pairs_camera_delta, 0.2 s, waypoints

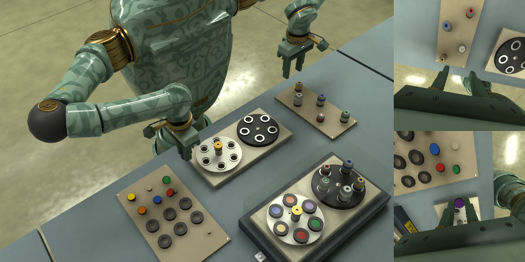R -35 64 1049, 8 67 74, -59 -57 58, 24. L 312 -197 1193, 8 66 74, -81 48 -34, 47. Camera 1764, -8 -67 -74

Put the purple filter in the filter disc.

R: position x=+37 y=-18 z=+10 rotation rx=+0.2 ry=+0.4 rz=-0.3 grip=-3 | L: position x=+0 y=+0 z=+0 rotation rx=-0.1 ry=+0.0 rz=+0.1
